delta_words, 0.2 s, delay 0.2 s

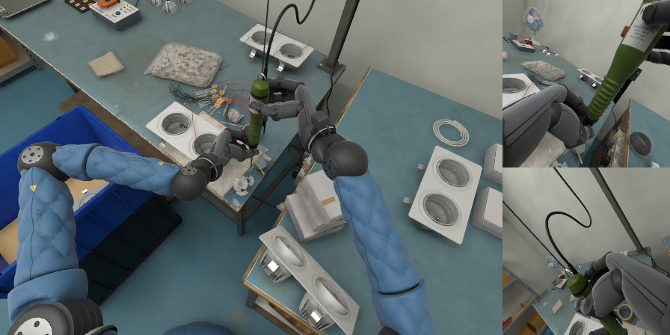R 34 411 405, -88 25 40, 40 -3 92, 30, tips 18 22 124, 25 68 125, 6 68 124, -14 65 121. L 22 587 401, 81 52 26, 31 0 -95, 11, tips 16 -32 123, 25 -58 125, 6 -60 124, -13 -53 121. Camera 709, 3 87 50, 100 -3 0

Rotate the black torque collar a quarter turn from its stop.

R right 0 tipaway 0 close 15t503535488i499481494m500491497r500494498 L left 1 away 1 tipnear 1 cw 14 close 11t505469487i498520491m500511495r500500500
